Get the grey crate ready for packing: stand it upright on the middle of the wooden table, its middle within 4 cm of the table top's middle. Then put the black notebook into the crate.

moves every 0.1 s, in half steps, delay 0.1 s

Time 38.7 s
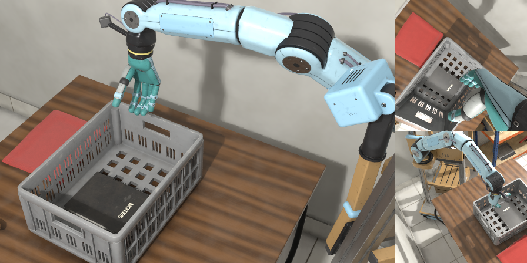C542 R461730519465570438534571561080t515499624i521594625m504594625r488595622l472596607e558666493

hold
hold
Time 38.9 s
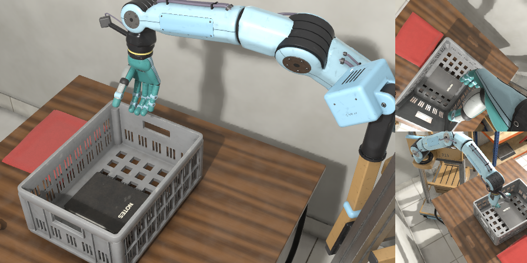C542 R461730519465570438534571561080t515499624i521594625m504594625r488595622l472596607e558666493

done
